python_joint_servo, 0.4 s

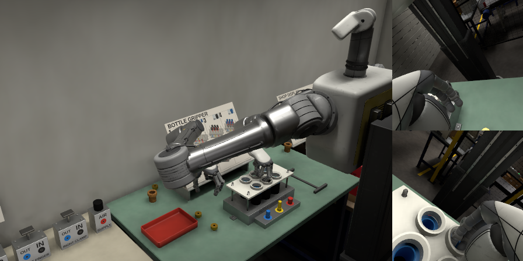R joints 56 26 -75 108 95 -87 -89, 387 -1 139, 1 3 -100, -100 4 -1, 21, tips 15 27 134, 26 64 136, 7 65 135, -12 46 60. L joints 35 68 -49 119 107 -84 -91, 415 298 192, 0 0 -100, 77 63 -1, 54, tips 13 -16 134, 26 -86 135, 6 -86 135, -11 -44 71. Torso joints 914. Base. Camera -484 1126 1016, 69 -59 -42, -66 -75 -1
right.servo_j([0.976, 0.455, -1.312, 1.888, 1.667, -1.525, -1.559])
right.gripper.move(0.021)
right.move_thumb(0.015, 0.027, 0.134)
right.move_index(0.026, 0.064, 0.136)
right.move_middle(0.007, 0.065, 0.135)
right.move_ring(-0.012, 0.046, 0.060)
left.servo_j([0.604, 1.185, -0.852, 2.075, 1.860, -1.472, -1.580])
left.gripper.move(0.054)
left.move_thumb(0.013, -0.016, 0.134)
left.move_index(0.026, -0.086, 0.135)
left.move_middle(0.006, -0.086, 0.135)
left.move_ring(-0.011, -0.044, 0.071)
torso.move(0.914)
base.move(0.000, 0.000, 0.000)

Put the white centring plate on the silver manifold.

right.servo_j([0.971, 0.451, -1.317, 1.879, 1.659, -1.522, -1.567])
right.gripper.move(0.006)
right.move_thumb(0.012, 0.045, 0.129)
right.move_index(0.025, 0.056, 0.133)
right.move_middle(0.006, 0.055, 0.132)
right.move_ring(-0.012, 0.046, 0.061)
left.servo_j([0.604, 1.186, -0.852, 2.075, 1.860, -1.472, -1.581])
left.move_thumb(0.013, -0.015, 0.134)
